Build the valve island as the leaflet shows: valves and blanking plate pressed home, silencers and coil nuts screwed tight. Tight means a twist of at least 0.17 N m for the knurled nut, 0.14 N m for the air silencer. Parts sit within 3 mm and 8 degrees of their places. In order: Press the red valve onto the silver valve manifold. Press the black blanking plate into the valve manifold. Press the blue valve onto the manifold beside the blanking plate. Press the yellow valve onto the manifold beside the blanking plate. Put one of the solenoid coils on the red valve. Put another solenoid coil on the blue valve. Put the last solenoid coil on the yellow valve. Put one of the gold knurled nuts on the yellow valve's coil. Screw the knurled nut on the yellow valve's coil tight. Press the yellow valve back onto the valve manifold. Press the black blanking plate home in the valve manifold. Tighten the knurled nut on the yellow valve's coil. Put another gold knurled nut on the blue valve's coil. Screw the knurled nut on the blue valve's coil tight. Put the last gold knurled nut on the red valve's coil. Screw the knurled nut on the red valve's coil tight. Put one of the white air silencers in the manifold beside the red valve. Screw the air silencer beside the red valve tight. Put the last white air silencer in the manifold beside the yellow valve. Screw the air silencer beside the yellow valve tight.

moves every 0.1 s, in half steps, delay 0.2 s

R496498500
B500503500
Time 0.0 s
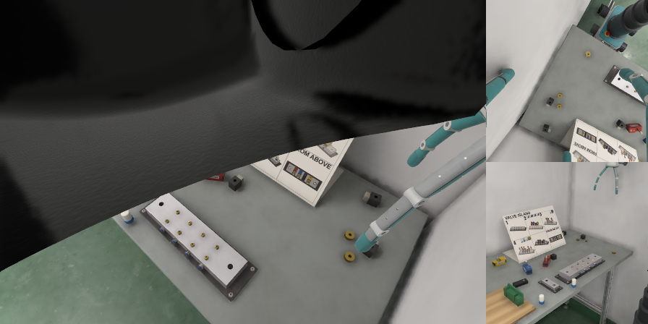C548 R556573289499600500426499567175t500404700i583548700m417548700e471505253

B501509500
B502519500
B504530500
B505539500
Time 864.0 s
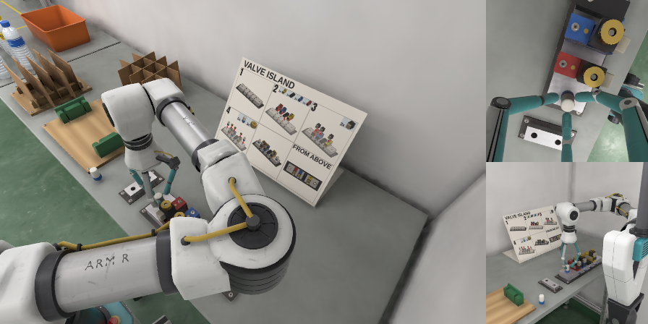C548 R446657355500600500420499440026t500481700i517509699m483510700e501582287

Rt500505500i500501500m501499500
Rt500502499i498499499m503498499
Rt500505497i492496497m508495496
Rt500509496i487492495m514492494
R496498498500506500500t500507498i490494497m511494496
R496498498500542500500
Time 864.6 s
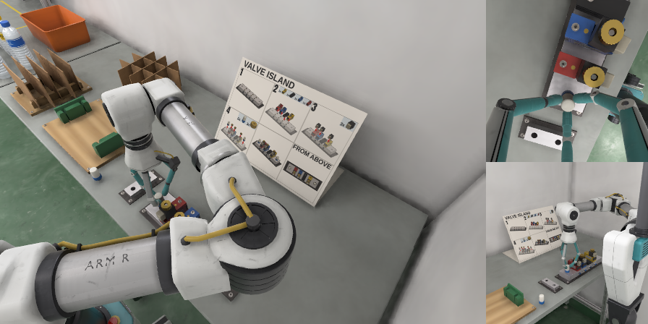C548 R446657355500600500420499440018t500486699i514508699m487508699e501582287

R496498498500580500500t500507498
R496498500500608498500i489496497
R496498500500618498500
R496498500500622500500t500508497m510493496e501496494
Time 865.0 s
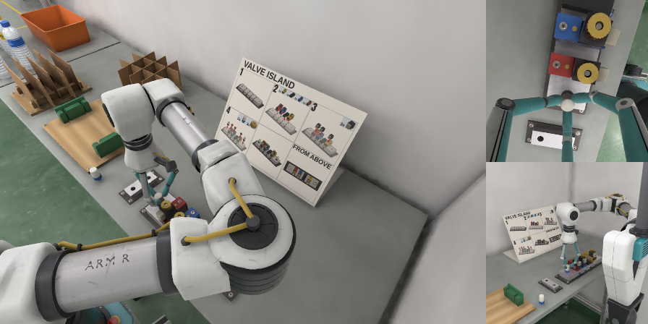C548 R446657355499600500406499466017t500486699i515506699m488508699e501582287

R496498498500614500500i488497496
R496498498500580500500t500509497i487497496
R496498500500540500500i487496496m511493496
hold
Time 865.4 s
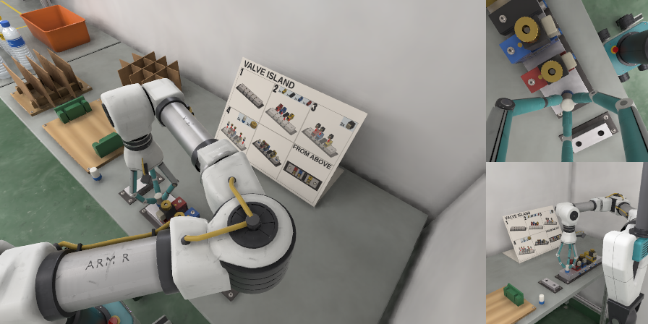C548 R446657355500600500407500536017t500486699i514507699m487508699e502582287

Rt500510497i487495495m513492495
Rt500511497i486495495m514492495
Rt500508498i489496497m510494497
Rt500503499i496499499m503498499
Rt500499500i501500500m499500500
Rt500499500i501501500m499501500
Rt500498500i501501500m498501500
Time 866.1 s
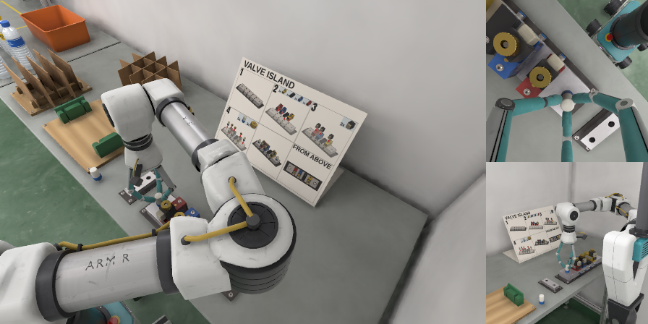C548 R446657355500600500411500545021t500483699i516508699m486508700e502582287

Rt500498500i502502500m498501500
Rt500497500m498502500
Rt500498500m498502500
Ri501501500m498501500
Rt500499500
R498498498500494500500m499500500
R498498500500464500500i500501500
R496498500500428500500
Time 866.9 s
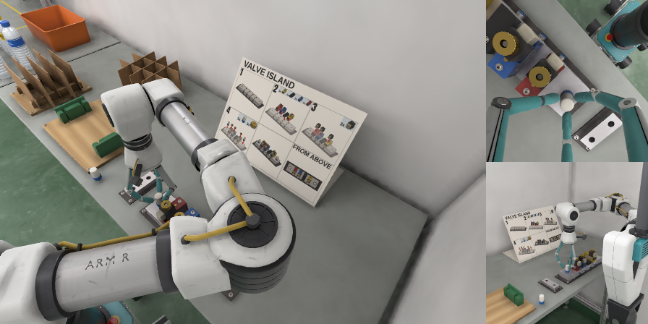C548 R446657355500600500411500545028t500480699i518510699m482510700e502582287

R496498500500404500500
R496498498500394500500e501500492
R498498498502392498500
R498498500502396498500
